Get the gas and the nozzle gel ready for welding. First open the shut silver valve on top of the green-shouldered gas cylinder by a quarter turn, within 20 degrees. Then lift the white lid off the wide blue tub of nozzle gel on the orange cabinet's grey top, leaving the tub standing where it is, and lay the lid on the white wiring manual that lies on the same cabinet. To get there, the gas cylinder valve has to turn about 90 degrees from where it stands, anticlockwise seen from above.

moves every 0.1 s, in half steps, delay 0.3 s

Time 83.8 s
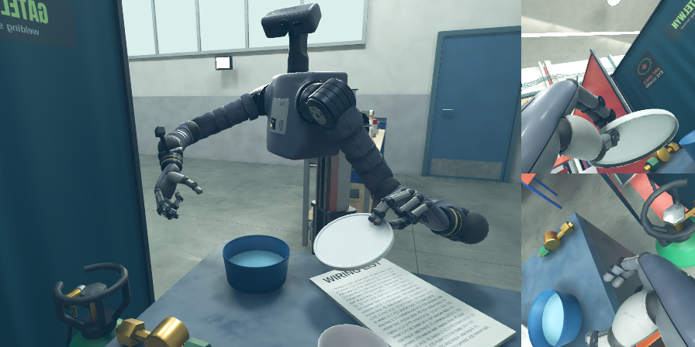C514 R450567450576537446435551443069t515504624i523589625m506589625r490540566l479539560e427537571 L559562399410533471531594510000t515460623i522447625m506447624r490458556l478458551e596573488

L521546488503494493500
L507544495503496493500
L502540499503498493500
L505536504505500489500e510492500
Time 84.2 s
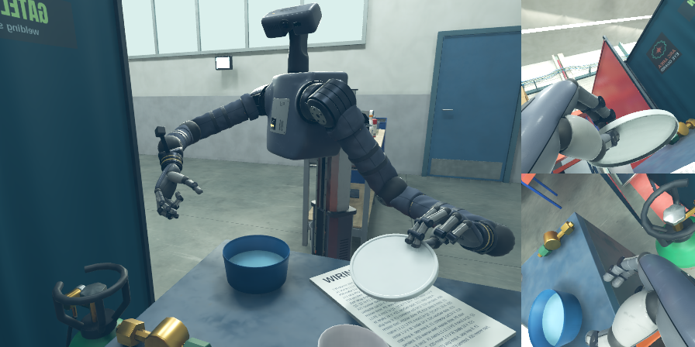C514 R450567450576537446435551443069t515504624i523589625m506589625r490540566l479539560e427537571 L572570392415535461532594514000t515461623i522447625m506447624r490457556l478458551e597573484

L509530506507500485500
L512526506508500484500
L511528505508500484500
L510528503507500483500
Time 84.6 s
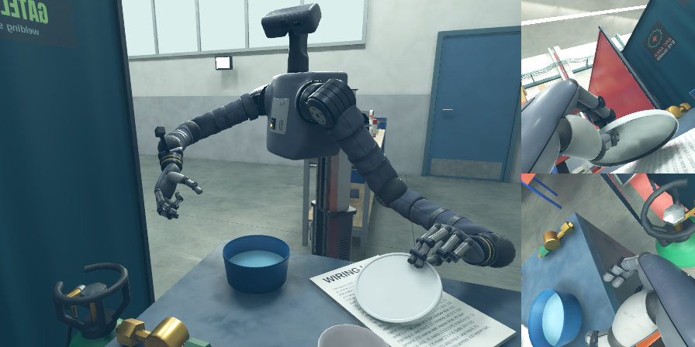C514 R450567450576537446435551443069t515504624i523589625m506589625r490540566l479539560e427537571 L574579391417540461536592517000t515461623i522447625m506447624r490457556l478458551e597572483

L508530504507500485500t500482493i499508496
L505528504506500488500
L504524502
Li499508497m500509496
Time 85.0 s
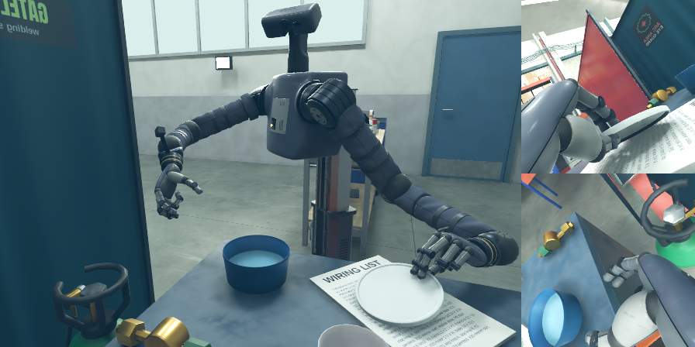C514 R450567450576537446435551443069t515504624i523589625m506589625r490540566l479539560e428537571 L577586392423552464547585522003t514465624i522447625m506447624r490457556l478458551e600570484

L500508500
hold
hold
L497500500t500482494i498506498m499508497
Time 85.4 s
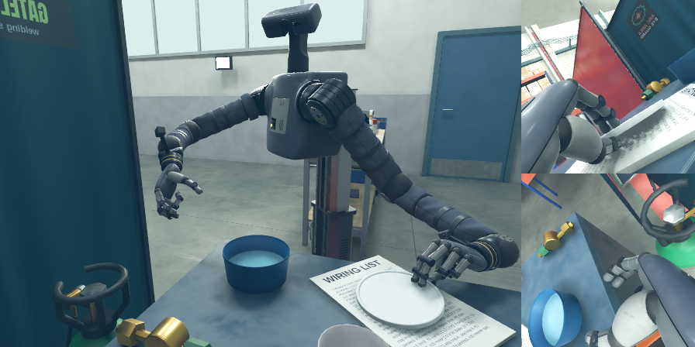C514 R450567450576537446435551443069t515504624i523589625m506589625r490540566l479539560e428537571 L578590393425555464550583524007t514468625i523447624m506445624r490457556l478458551e600570484

L500496500t500494498i499502499m499503499
L506498501t500501500i500499500m500499500
L511500505t500502500i501498500m500498500
L516500508t500503500i501497500m501496500
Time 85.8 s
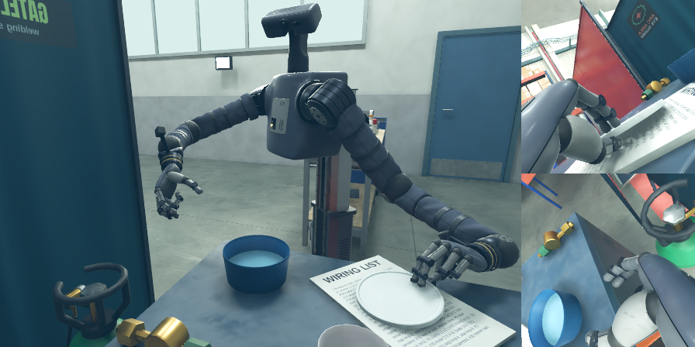C514 R450567450576537446435551443069t515504624i523589625m506589625r490540566l479539560e428537571 L578590393425555464550583524007t514468625i524446625m507445624r490457556l478458551e600570484

L519500509t500504500i500496500m500495500
L520500510t500506499i500489500m500491500r500502503l501502503
L521498512t501503500m499492501r500503504l501503504
L530496515t501501500i500493501r500501505l500501504
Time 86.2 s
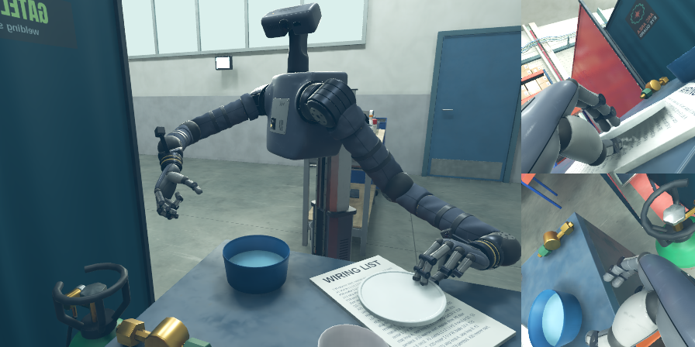C514 R450567450576537446435551443069t515504624i523589625m506589625r490540566l479539560e427537571 L580590394426557465551582524013t514471625i524444625m507442624r490457556l478458551e601569484

L543492519500500497500t501499500r500500503l500501502
L552472522503500493500r500500502l500500502e532468514
L556448524506500488500r500500502
L544426520508502484500r500500502l500500502e526470519
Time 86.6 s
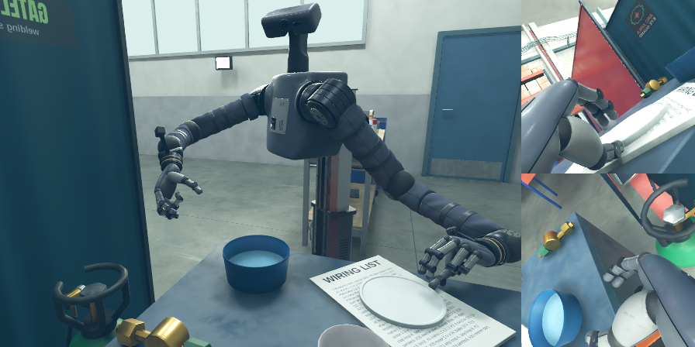C514 R450567450576537446435551443069t515504624i523589625m506589625r490540566l479539560e427537571 L585590397426557465552582524026t515475625i524433625m507433625r490459560l479460554e603568485

L529414516509502481500r500500502e511486512
L521414512509500481500r500500502l500500502e513482508
L520420510507500483500r500500502e514480502
L516438508505500487500e508490494
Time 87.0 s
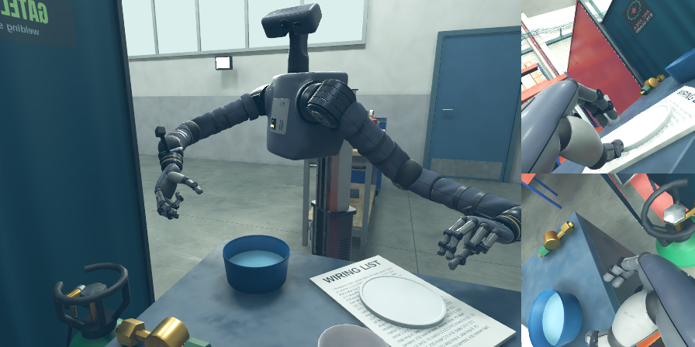C514 R450567450576537446435551443069t515504624i523589625m506589625r490540566l479539560e427537571 L597579402431565468558576527026t515474624i524433626m506433625r490459563l478460557e609561489

L511456505506500491500r500501501l501501501e503498488
L506476501
hold
hold
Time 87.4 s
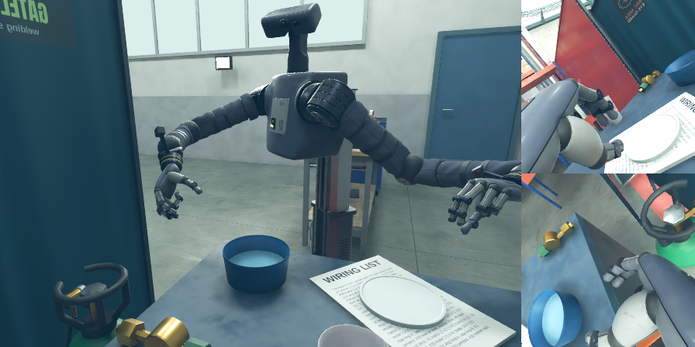C514 R450567450576537446435551443069t515504624i523589625m506589625r490540566l479539560e427537571 L601563404440575472568566532026t515474624i524433626m506433625r490459565l478460559e612557490

hold
hold
hold
hold
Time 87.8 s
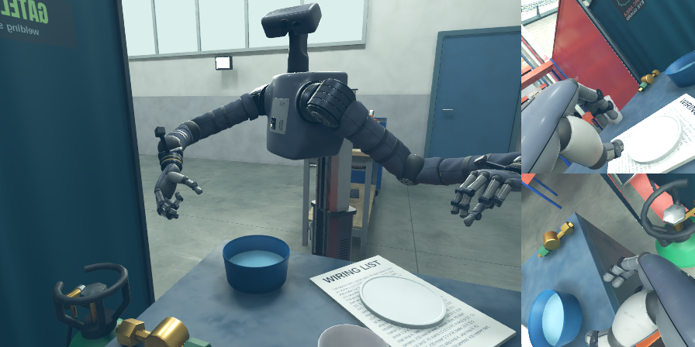C514 R450567450576537446435551443069t515504624i523589625m506589625r490540566l479539560e427537571 L602560405442577473569564533026t515474624i524433626m506433625r490460566l479461559e612557488

hold
hold
hold
hold
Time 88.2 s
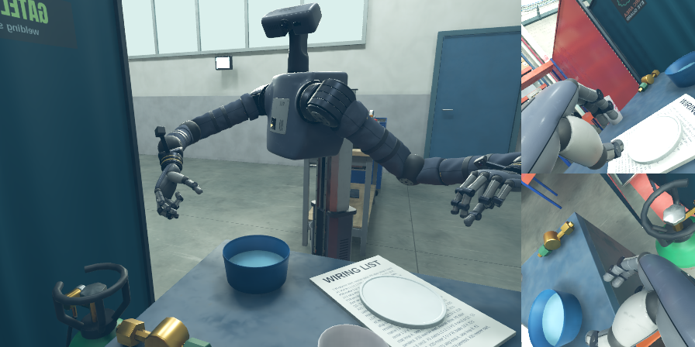C514 R450567450576537446435551443069t515504624i523589625m506589625r490540566l479539560e428537571 L602560405442576473569564533026t515474624i524433626m506433625r490460566l479461559e612557488

hold
hold
hold
hold
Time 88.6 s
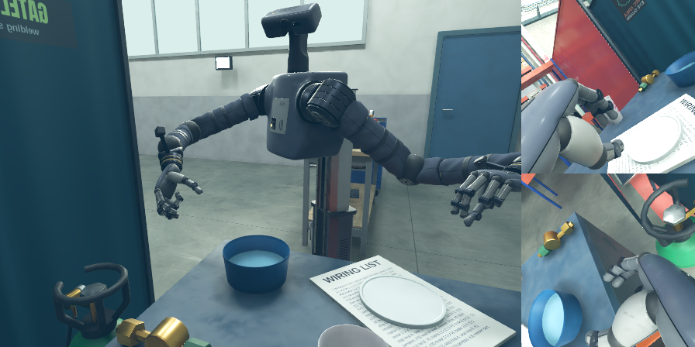C514 R450567450576537446435551443069t515504624i523589625m506589625r490540566l479539560e428537571 L602560405442576473569564533026t515474624i524433626m506433625r490460566l479461559e612557488

done
